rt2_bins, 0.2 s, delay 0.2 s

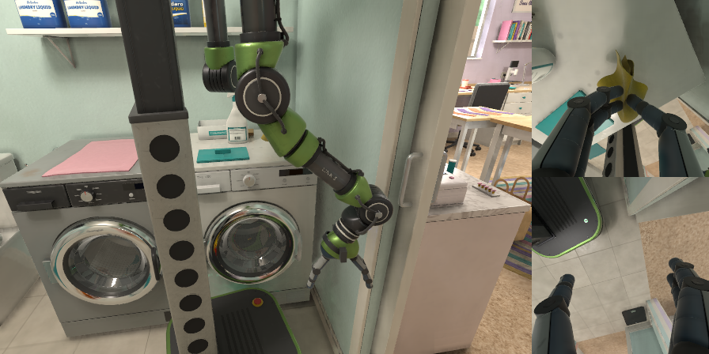R 253 -287 731, 7 -3 -100, 94 -34 8, 126, tips 0 -75 146, 12 74 147, -12 74 147. L 335 445 983, 0 0 -100, 60 -80 0, 2, tips 0 16 145, 12 -4 146, -12 -2 146. Base. Camera -101 -761 1282, 29 87 -41, 95 -33 -2

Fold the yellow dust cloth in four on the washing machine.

0 128 128 128 128 128 128 0 128 128 128 128 128 128 128 128 128 128 128 128 128 128 128 255 128 128 128 128 128 128 128 128 128 128 128 128
